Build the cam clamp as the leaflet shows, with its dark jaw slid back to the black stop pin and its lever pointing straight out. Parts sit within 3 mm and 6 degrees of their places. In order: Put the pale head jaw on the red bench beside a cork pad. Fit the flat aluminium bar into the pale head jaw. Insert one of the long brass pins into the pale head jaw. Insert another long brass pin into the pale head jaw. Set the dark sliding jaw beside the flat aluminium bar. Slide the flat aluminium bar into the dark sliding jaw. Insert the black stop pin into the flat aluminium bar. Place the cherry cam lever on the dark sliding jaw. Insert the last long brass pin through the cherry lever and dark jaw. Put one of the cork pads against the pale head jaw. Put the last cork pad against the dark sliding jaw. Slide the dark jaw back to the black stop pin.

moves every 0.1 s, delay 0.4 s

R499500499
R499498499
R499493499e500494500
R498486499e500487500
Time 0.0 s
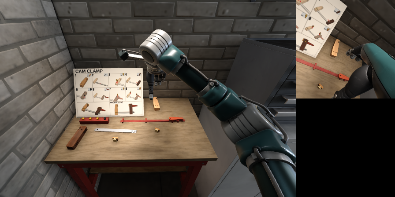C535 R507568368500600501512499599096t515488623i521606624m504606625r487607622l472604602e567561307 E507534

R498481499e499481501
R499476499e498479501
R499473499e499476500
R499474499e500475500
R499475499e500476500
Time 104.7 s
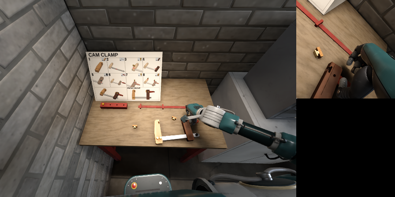C555 R556657328502600496488504599018t517524607i517570608m506543574r490540566l478539559e620585255 E495555

R442499510501491501500
R443499511501490500500
R443499511501490500500e461517529
R442499511501490501500
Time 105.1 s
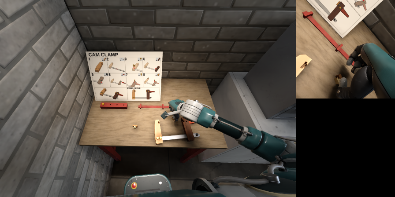C555 R533655332502600496477504597018t517524607i517570608m506543574r490540566l478539559e608602265 E495555

R442499511501490501500
R443499510501490501500
R443499510501490501500
R443499510501490501500
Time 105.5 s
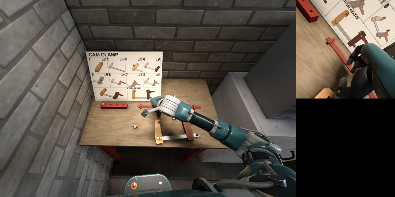C555 R510656337502600497464503593018t517524607i517570608m506543574r490540566l478539559e591612276 E495555

R443499511501490501500e456498523
R443499511501490501500e455495522
R443499511501491501500e453494519
R444499510501492501500e452493515
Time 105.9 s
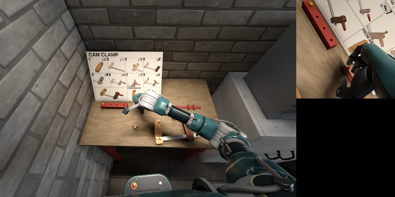C556 R486656342501600498451502587018t517524607i517570608m506543574r490540566l479539559e572617287 E495555

R448499509501493501500e455491512
R454499508501494501500
R460500507501495501500
R467500506501496501500e469488507
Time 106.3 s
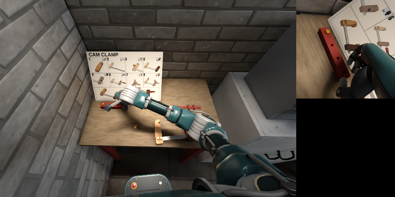C556 R463655347501600499439501579018t517524607i517570608m506543574r490540566l479539559e553615295 E495555

R474501504e477487508
R482502503501499500500e484488507
R490503501500499500500e491493504
R496502500e497496502
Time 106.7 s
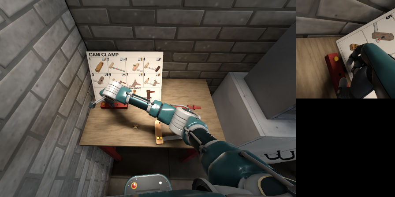C556 R443655351500600500432500573018t517524607i517570608m506543574r490540566l479539559e535611299 E495555

hold
hold
hold
hold
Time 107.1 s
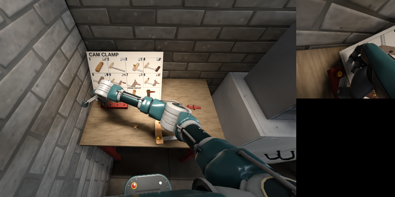C556 R435657352500600500430500571018t517524607i517570608m506543574r490540566l479539559e528606302 E495555

R500500499t501503499i500497500
R500502499t500502499i500498499e501496503
R500504499t500505499i500496499m500500498r500500498l500500499e501495504
R500506500t500499500i500499500m500501500r499500500l500500501e501495504
R500508499t500502499i500497499m500500499r500500499l501500500e500496503
R500509499t500499501i500500501m500500501r500500501l501500501e500496502
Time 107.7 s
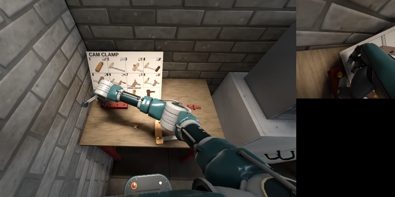C556 R435657352500600500430500571017t517524607i517570608m506543574r490540566l479539559e528606302 E495555

R500509499t500501500i500498500e499497502
R500507499t501499501i500501501e499497502
Re500498501
hold
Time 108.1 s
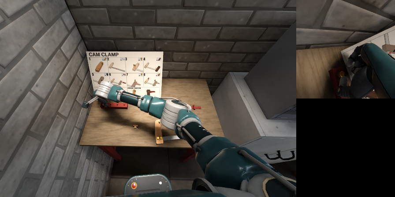C556 R434659352500600500430500571014t517527606i517567607m506544573r490540566l479539559e528604304 E495555

R500500499
hold
Rt500503500i500497500
Rt500505500i501495500
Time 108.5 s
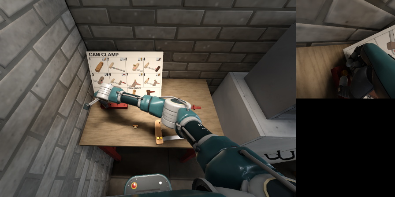C556 R435662352500600500430500571013t518527606i517567608m506543574r490540566l479539560e528603305 E495555

hold
Rt500503500i501495500
Ri500495500
Rt500502500i500495500
Rt500503500i500495500
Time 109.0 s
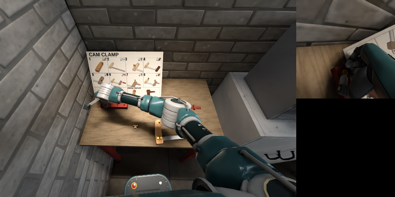C556 R435662352500600500430500571009t518530607i518563608m506543574r490540566l479539560e528603305 E495555

Rt500499500i501495500
Rt500500499i500499499
Rt500503498i500498498m500500499r500500498l500500499
R500499499t500505497i500497497m500500497r500500497l500500497
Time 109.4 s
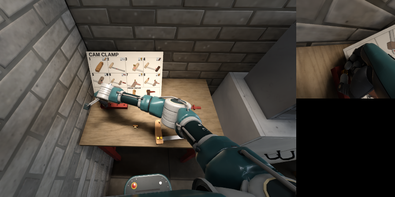C556 R435662352500600500430500571003t518532607i518558608m506543574r490540566l479539560e528603305 E495555

R500496499t500504498e501496503
R500492499i501495498m500500497r500500497l501500497e502491507
R500485500t500502499i501496498m500500497r500500497e504487509
R501480499t500501499i501497499m500500497r500500497l500501498e505492506
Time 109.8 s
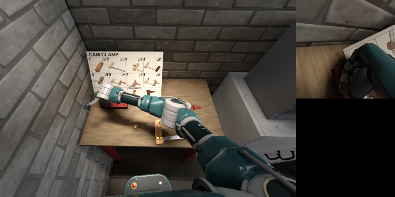C556 R435662352500600500430500571002t518533606i519557608m506544573r490540565l479539559e528603305 E495555

R507479497m500500497r500501498
R516482495500501500500m500500499
R530488493500503500500
R540494490500505500500
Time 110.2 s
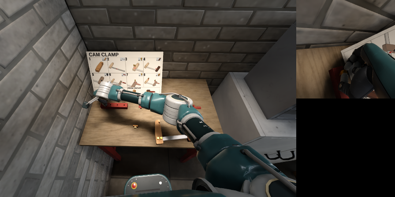C556 R435658353500600500430500571002t518534606i519557608m506544569r490540561l479539556e529600307 E495555

R549499488500506500500
R553499487500507500500
R555500486499509499500t500502499i500496498m500500499e551503490
R555500486499510499500t500503499r499501499l500501499e549501488
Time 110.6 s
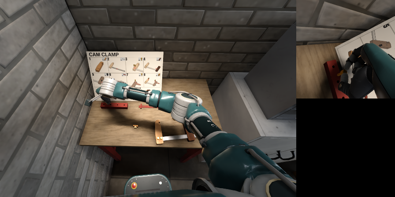C556 R444652350500600500432500573002t518534606i519557608m506544568r490541560l479540555e538600308 E495555

R555501486499510499500i500495497m500501498r499501498l500501498e549500484
R555501486499510500500t500504498i501495497m500501498r500501498e548499480
R555500486499511500500m500500497r500501498l500500498e547497478
R555501487499511499500m500500497r500501498e545495477
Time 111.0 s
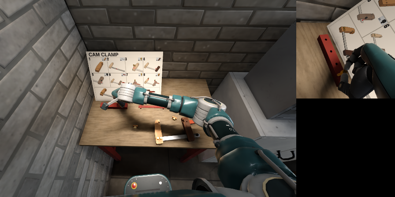C556 R465651345500600500441500580002t518534606i519557608m506544567r490541560l479540555e558603305 E495555

R555501487499511499500l500501499e544492475
R555500487500511499500e543489473
R555500486500511499500e542486471
R555500486499511499500e541482470
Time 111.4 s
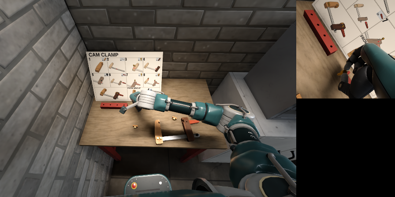C556 R489651340499600500454500589002t518534607i518556608m507544564r490542558l478541552e578603297 E495555

R554500486499510500500e540478469
R554500486499510500500t501502499i501496498m500500501
R554500487500509499500t500501499i500497499m500500502r500499501l501499501
R552500487500508499500m500500503r500499502l501499502
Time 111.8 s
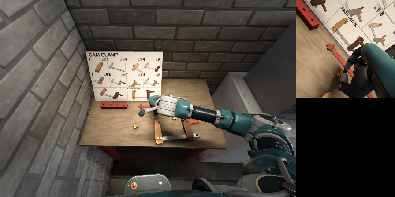C556 R512652335500600499468500595002t518534607i518556608m507544563r490543557l478542551e596599286 E495555

R547500488500507500500m500500503r500499503l501499502
R541499490499506500500i501497498m500500503l500499502
R534500491499505499500
R528500493500504499500
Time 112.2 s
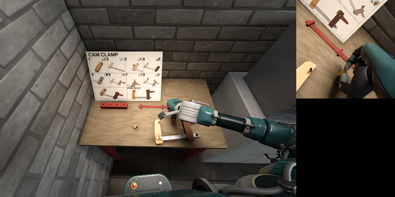C555 R535652330500600499482501598002t518533607i518556608m507544564r490542557l478541552e612589273 E495555

R520503494
R513505496500501500500
R505506497
R501506499
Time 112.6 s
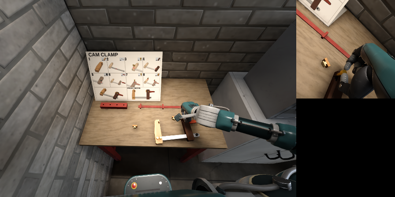C555 R552652326500600498490502599002t518533607i519556608m507544567r490542560l478540554e621577262 E495555

hold
hold
hold
R500502498503500496500
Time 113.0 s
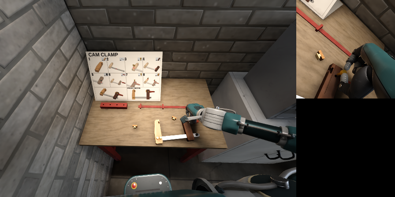C555 R557654325500600498491502600002t518533607i519556608m507544568r490542560l478540554e623573259 E495555

R500505497504500492500
R499505498503500494500
R499504499
R501503500
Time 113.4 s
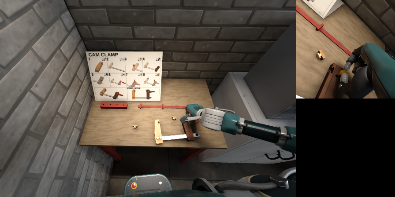C555 R557654325500600498492502600002t518533607i519556608m507544568r490542560l478540554e623574259 E495555

R500503500
R499503500
R499503499
hold
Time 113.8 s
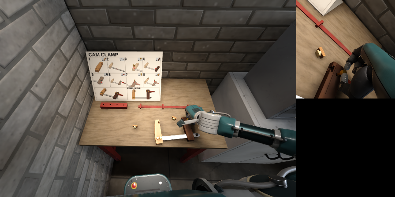C555 R557657325507600502491499600002t518533607i519556608m507544568r490542560l478540554e622577259 E495555

hold
hold
R499502499
R499505499
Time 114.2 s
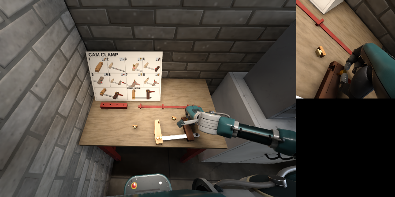C555 R558658325507600502491499600002t518534607i519556608m507544568r490542560l478540554e622578260 E495555

R499508499
R499508499
R499507499
R499505499
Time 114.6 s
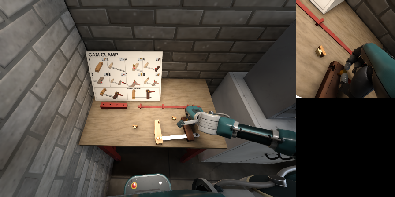C555 R558659325507600502491499600002t518533607i519556608m507544568r490542560l478540554e621578260 E495555

R499503499
hold
hold
Ri500498499
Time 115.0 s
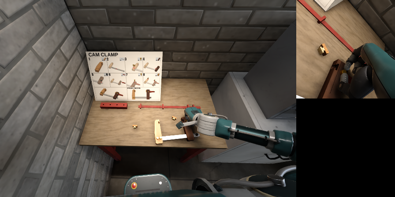C555 R557662325507600502491498600002t518533607i519556608m507544568r490542560l478540554e621580260 E495555

Rt500500501i500499500
Rt500499500i500501500
Rt500498500i500502500
Rt500497500i500503500
Rt500496500i500503500
Rt500492500i499510500m500500503r500500502l500500502
Rt499489501i498514500m500499504r500498503l501499503
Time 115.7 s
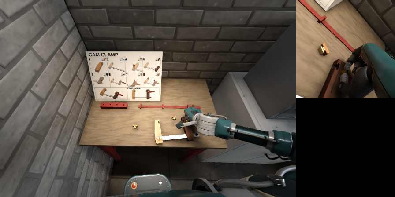C555 R557662325507600502491498600003t518533606i519557608m507544568r490542560l478540554e621580260 E495555

Rt499492501m500499505r500499505
Rt499497500r500499503l501499503
Rm500500502r500500502
Rr500500501
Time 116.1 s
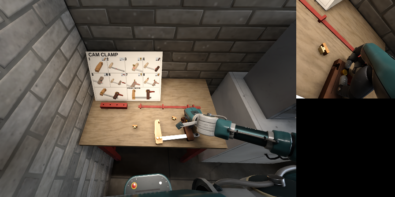C555 R557662325507600502491499600013t518526607i518564608m507544569r490541561l478540555e621580260 E495555

R499497499m500500501r500500501l500500501
R499491499
R496487500500497500500
R491486503500492500500
R485489505499484500500e501491506
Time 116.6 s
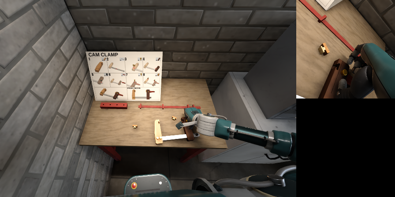C555 R557662325507600502491499600023t517521607i517573608m507543573r490540565l479539559e621580260 E495555

R481494507498474501500
R480498508498467501500
R480499507498464502500
R480499506498465503500
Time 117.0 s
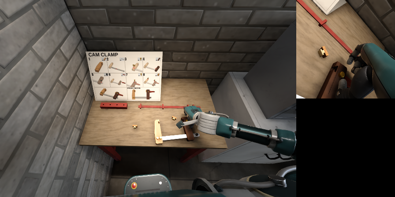C555 R556658326507600502486499599023t517521607i517573608m507543574r490540566l479539559e621578260 E495555

R481500507498467503500
R483502506499471503500e493494522
R486505505499476503500
R490507503500483502500
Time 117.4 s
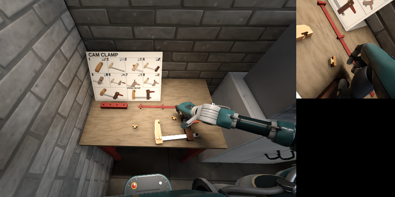C555 R548657329505600501446502584023t517521607i517573608m507543574r490540566l479539559e621576264 E495555

R494505500500491501500
hold
hold
hold
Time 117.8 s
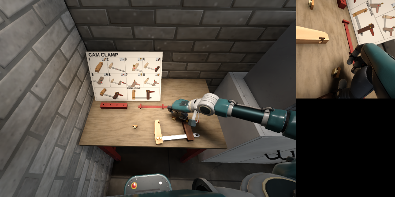C555 R541658331501600500417501555023t517521607i517573608m507543574r490540566l479539559e618574272 E495555

hold
hold
hold
hold
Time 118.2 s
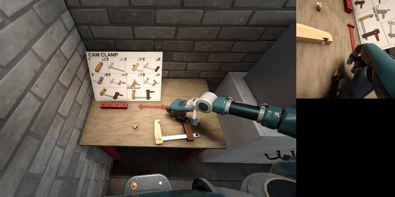C555 R540660332500600500412500548023t517521607i517573608m507543574r490540566l479539559e617575274 E495555

R499501498
R499502497
R499504498
R499506498
R499509498
R499511498
R499510499
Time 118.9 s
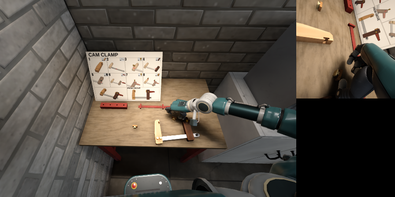C555 R540660331500600500412500548023t517521607i517573608m507543574r490540566l479539559e617575274 E495555

R499508499500500500500
hold
hold
hold
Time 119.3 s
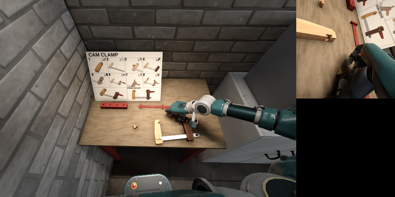C555 R540665331500600500412500548023t517521607i517573608m507543574r490540566l479539559e616577275 E495555

Rt500506500i500495500
hold
Ri500495500
Rt500503499i501495500
Ri501495500
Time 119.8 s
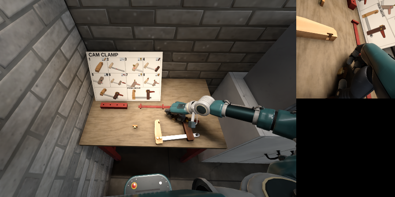C555 R540666332500600500413500548023t517520607i517573608m507543574r490540566l479539559e616577275 E495555

R499500499t500501500i501495500
Rt500502500i501495500
Rt499500500i500499499
Rt499503499i500497498m500500497r500500498l500501498
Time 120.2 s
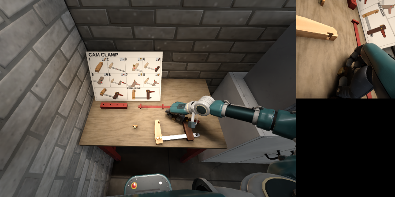C555 R540666331500600500413500548014t518526607i517567608m507543574r490540566l479539559e616578275 E495555

Rt500502499r500500497l501500497
R499497499t500501499i500498499m500500497r500500497l501500497
R499493499t500500499m500500497r500500497l501500498
R498487499m500500497l500501498
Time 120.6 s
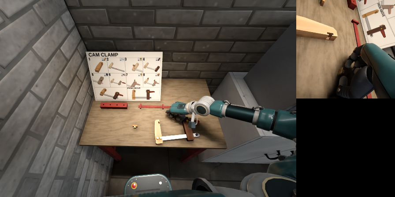C555 R540666331500600500412500548012t517527606i518564608m507543574r490540566l479539559e616578275 E495555

R496482498r500501498
R491480496500504500500
R485480492500513501500
R480485490499521502500
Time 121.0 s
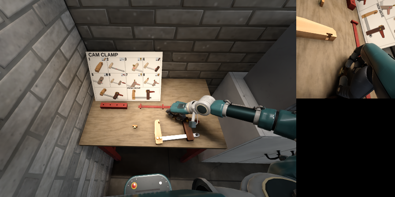C556 R541664331500600500413500548012t518527606i518564608m507543570r490540562l479539556e616577275 E495555

R480491490499527503500e500520486
R481496491499532504500t500503500i501496499e496532483
R482499491499535504500t500503499m500501499r500501499l500500499
R481499491499536504500i501495499m500501498r500501498l500501499
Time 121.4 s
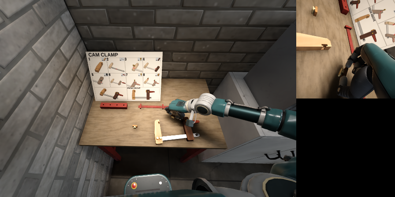C556 R536656329499600500419499558012t518527606i518564608m507543568r490541561l479540555e617575273 E495555

R480499491499536504500t500504498i501495498m500500497l500501498
R480501491499532503500i501494497m500500497r499501498l500501498
R483504492499522502500r499501498l500501498
R487507494499511501500m500501498r500501498
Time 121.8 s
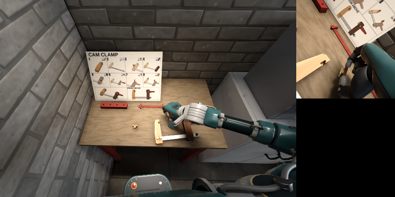C555 R529655326493600500453497588011t518528607i518564608m507544568r490541560l479540554e615586268 E495555

R494508497499504500500t499503498r500501498
R497506498t499501499i500496498r500500499
R499503499m500500502r500499501l501499501
Rm500499503r500499503l501499502
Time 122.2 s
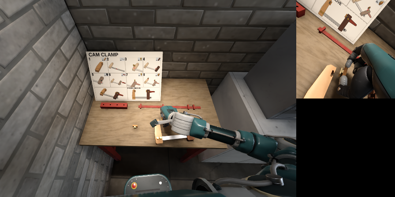C555 R522656323488599502490497599011t518528607i518564609m507544564r490543557l478542552e608601267 E495555

Rm500499503
Rm500499502l500499502
R499500499500500501500
R499500499500499504500
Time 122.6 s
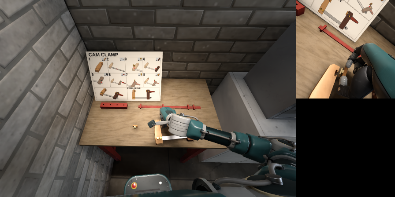C555 R521658323489599501492498600012t518527607i518564608m507545564r490542557l478541552e605603267 E495555

R499500499499499506500
R500500499499499507500
R499500499499499508500
R499500499499499508500
R499500499499499508500
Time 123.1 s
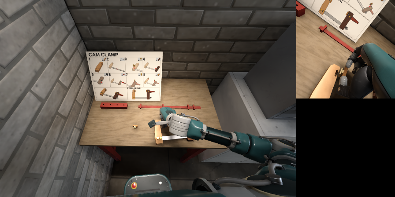C555 R521658323486599501491498600011t518527607i518564608m507544567r490542560l478540554e606603266 E495555

R499500499499499508500
R499500499499499508500
R499500499499499508500
R499500499500499507500
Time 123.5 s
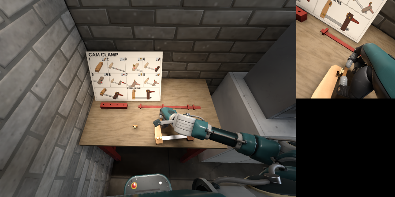C555 R520658323476597499490499600011t518527607i518564608m507543567r490542560l478540554e609600264 E495555

R499500499500499504500
hold
hold
R499500499499500501500
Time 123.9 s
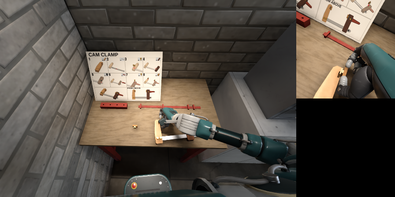C555 R519658323465593497489499599011t518527607i518564608m507543567r490542560l478540554e612598262 E495555

R500501499499499502500
R500502499
R500503499
R499503499
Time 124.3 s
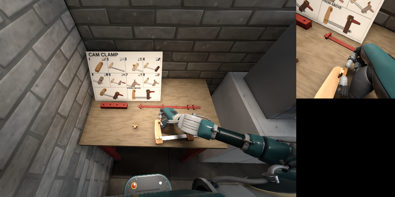C555 R519658323461592496488499599011t518527607i518564608m507543567r490542560l478540554e612597261 E495555

R499504499
R498504499e501498502
R499504499
R499503499
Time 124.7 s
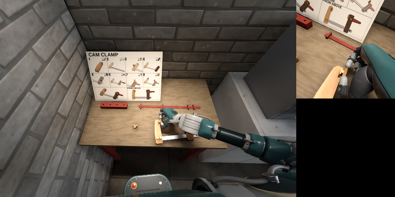C555 R519659323460591495487500599011t518527607i518564608m507543567r490542560l478540554e613596261 E495555

hold
hold
hold
R499502499
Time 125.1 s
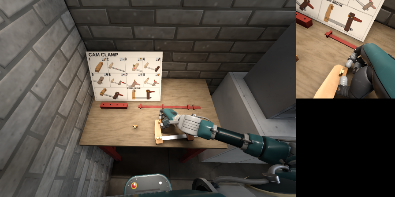C555 R519661323460591495487500599011t518527607i518564608m507543567r490542560l478540554e612596262 E495555

R499504499
R499505499
R499504499
hold
hold
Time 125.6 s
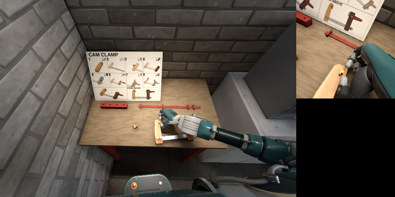C555 R519661323460591495487500599011t518527607i518564608m507543567r490542560l478540554e612597262 E495555

hold
Rt500501499i500498499
Rt500499500i500499500
Ri500501500
